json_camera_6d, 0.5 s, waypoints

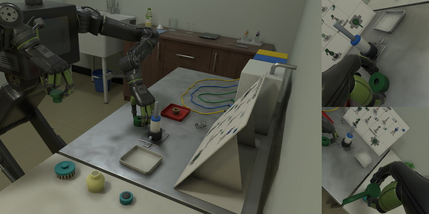R -299 -44 782, -7 88 46, 98 16 -15, 31, tips 15 23 125, 24 68 126, 6 69 125, -10 43 56, -22 42 51. L -84 48 1078, -7 89 45, -61 -40 68, 53, tips 15 -14 125, 24 -81 125, 6 -82 125, -10 -40 66, -21 -39 59. Base. Camera 563, 7 -89 -46
{"right": {"position": [-0.299, -0.044, 0.782], "rotation": [0.203, -0.439, 0.875, 0.976, 0.158, -0.147], "gripper": 0.031, "thumb": [0.015, 0.023, 0.125], "index": [0.024, 0.068, 0.126], "middle": [0.006, 0.069, 0.125], "ring": [-0.010, 0.043, 0.056], "little": [-0.022, 0.042, 0.051]}, "left": {"position": [-0.084, 0.048, 1.078], "rotation": [-0.786, 0.233, -0.573, -0.615, -0.397, 0.682], "gripper": 0.053, "thumb": [0.015, -0.014, 0.125], "index": [0.024, -0.081, 0.125], "middle": [0.006, -0.082, 0.125], "ring": [-0.010, -0.040, 0.066], "little": [-0.021, -0.039, 0.059]}, "base": [0.000, 0.000, 0.000]}

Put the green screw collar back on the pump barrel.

{"right": {"position": [-0.299, -0.044, 0.782], "rotation": [0.203, -0.439, 0.875, 0.976, 0.158, -0.147], "gripper": 0.016, "thumb": [0.017, 0.041, 0.120], "index": [0.023, 0.059, 0.123], "middle": [0.006, 0.061, 0.122], "ring": [-0.010, 0.043, 0.056], "little": [-0.022, 0.042, 0.051]}, "left": {"position": [-0.085, 0.051, 1.080], "rotation": [-0.786, 0.232, -0.573, -0.614, -0.396, 0.682], "gripper": 0.045, "thumb": [0.015, -0.017, 0.125], "index": [0.024, -0.076, 0.125], "middle": [0.006, -0.076, 0.125], "ring": [-0.011, -0.040, 0.066], "little": [-0.021, -0.039, 0.059]}, "base": [0.000, 0.000, 0.000]}
